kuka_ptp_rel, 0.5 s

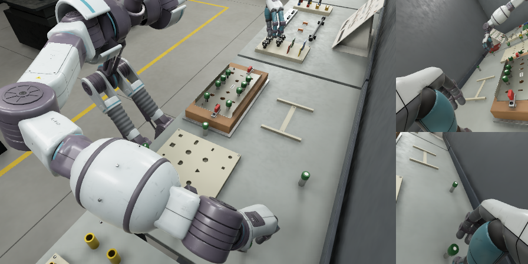R joints 129 53 -105 64 131 -62 -61, 874 -423 939, -1 1 -100, 50 87 1, 35, tips 21 30 153, 34 86 154, 9 86 154. L joints 147 111 -107 119 -54 53 133, 523 484 1028, 29 -29 -91, -64 65 -41, 50, tips 21 -23 154, 30 -93 154, 6 -93 154. Torso joints 373. Base. Camera 925 -699 1567, -41 57 -71, 82 58 0

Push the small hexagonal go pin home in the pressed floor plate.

R: PTP_REL {A1 -0.98, A2 -0.19, A3 0.39, A4 -0.79, A5 -0.06, A6 0.39, A7 -0.47}
R: GRIP(35.2)
L: PTP_REL {A1 -0.02, A2 -0.06, A3 -0.04, A4 -0.01, A5 -0.03, A6 -0.05, A7 0.03}
L: GRIP(49.4)
